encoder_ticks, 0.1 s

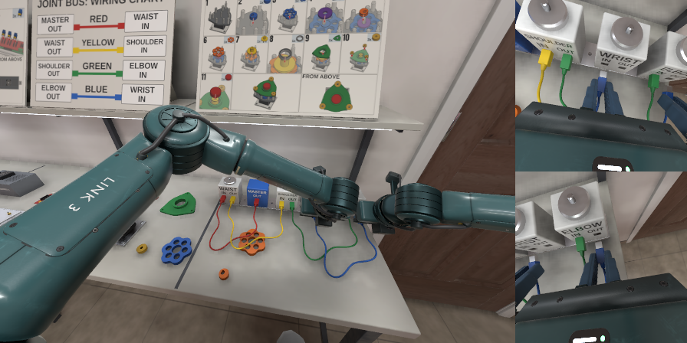R joints 112 54 -124 119 -123 56 78, 512 -230 51, 58 1 -81, 1 -100 -1, 14. L joints 106 -7 -114 86 -110 69 101, 513 -97 52, 59 1 -81, 1 -100 -1, 14. Torso joints 265. Base. Camera 117 14 435, 84 13 -53, 16 -99 0
3320,2660,636,3402,643,2686,2931,14,3249,1973,749,3022,794,2829,3192,14,265,0,0,2048

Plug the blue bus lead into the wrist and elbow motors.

3315,2647,641,3373,660,2676,2911,0,3243,1973,749,2999,798,2822,3172,0,265,0,0,2048
